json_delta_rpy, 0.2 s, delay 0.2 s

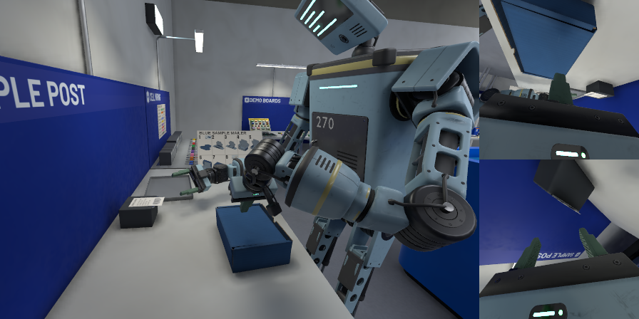R 586 -259 127, 92 39 -3, -30 65 -70, 75. L 436 85 168, -1 -57 -82, 100 -2 0, 0. Base. Camera 650 646 460, -32 -91 -25, -95 32 3

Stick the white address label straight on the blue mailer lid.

{"right": {"position": {"x": 9.7, "y": 4.5, "z": -15.3}, "rotation": {"roll": -12.0, "pitch": -4.9, "yaw": 0.8}, "grip": 0.63}, "left": {"grip": 0.02}}
